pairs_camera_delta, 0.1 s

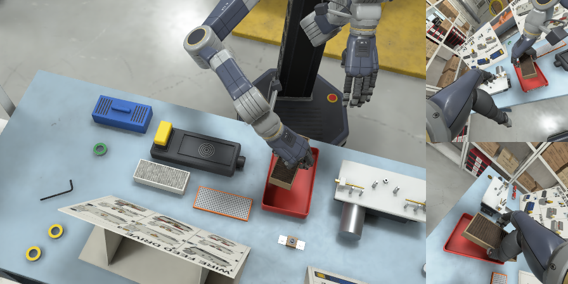R 202 42 1308, 1 47 88, 92 35 -20, 55, tips 15 14 124, 24 83 125, 6 83 125, -10 43 56, -22 42 51. L 333 -147 1242, 1 48 88, 4 -88 47, 96, tips 15 12 123, 21 -106 124, 4 -106 125, -13 -107 122, -28 -104 102. Camera 2165, -1 -48 -88

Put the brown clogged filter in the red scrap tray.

R: position x=+12 y=+14 z=+13 rotation rx=-0.5 ry=-3.1 rz=-6.3 grip=-15 thumb thumb_x=+1 thumb_y=+24 thumb_z=-4 index index_x=-1 index_y=-13 index_z=-1 middle middle_x=-1 middle_y=-13 middle_z=-2 ring ring_x=+0 ring_y=-1 ring_z=+0 little little_x=+0 little_y=+0 little_z=+0 | L: position x=+0 y=+0 z=+0
